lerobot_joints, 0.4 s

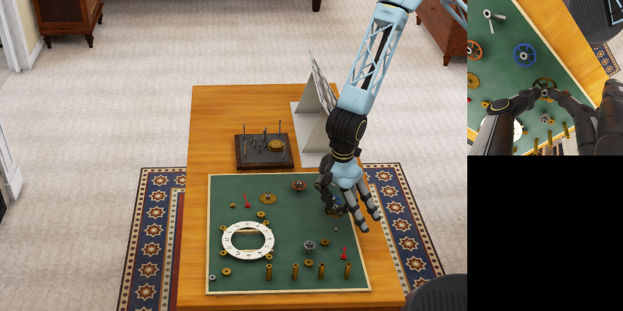R joints 20 46 46 121 -57 38 -84, 578 159 108, 0 0 -100, -87 50 0, 11, tips 0 -19 176, 30 114 166, 0 15 178, -30 114 166. Torso joints 606. Camera 600 1388 1205, 17 -78 -61, -98 -21 -1
{"j1.pos": 19.9, "j2.pos": 46.4, "j3.pos": 45.7, "j4.pos": 120.8, "j5.pos": -56.9, "j6.pos": 38.4, "j7.pos": -84.5, "grip.pos": 7, "thumb_x.pos": 0.0, "thumb_y.pos": -19.3, "thumb_z.pos": 175.8, "index_x.pos": 30.3, "index_y.pos": 114.4, "index_z.pos": 165.7, "middle_x.pos": 0.0, "middle_y.pos": 14.6, "middle_z.pos": 178.0, "ring_x.pos": -30.3, "ring_y.pos": 113.9, "ring_z.pos": 166.1, "t1.pos": 605.6}

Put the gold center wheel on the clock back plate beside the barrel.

{"j1.pos": 27.5, "j2.pos": 47.2, "j3.pos": 49.1, "j4.pos": 112.9, "j5.pos": -51.3, "j6.pos": 45.4, "j7.pos": -98.0, "grip.pos": 0, "thumb_x.pos": 0.0, "thumb_y.pos": -15.3, "thumb_z.pos": 174.8, "index_x.pos": 30.3, "index_y.pos": 114.7, "index_z.pos": 164.9, "middle_x.pos": 0.0, "middle_y.pos": 8.6, "middle_z.pos": 176.0, "ring_x.pos": -30.3, "ring_y.pos": 115.4, "ring_z.pos": 165.0, "t1.pos": 605.6}
